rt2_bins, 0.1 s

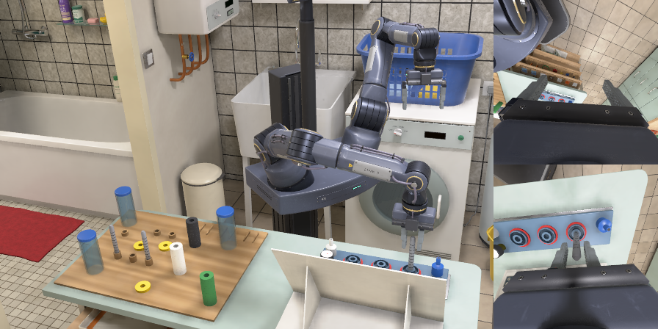R 601 -66 130, 0 0 -100, 76 64 0, 31. L 248 281 353, 16 -11 -98, 56 83 0, 110. Base. Camera 1595 -1024 1125, -80 37 -47, 46 89 -8

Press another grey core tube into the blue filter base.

0 128 128 144 128 128 128 184 128 128 128 128 128 128 0 128 128 128
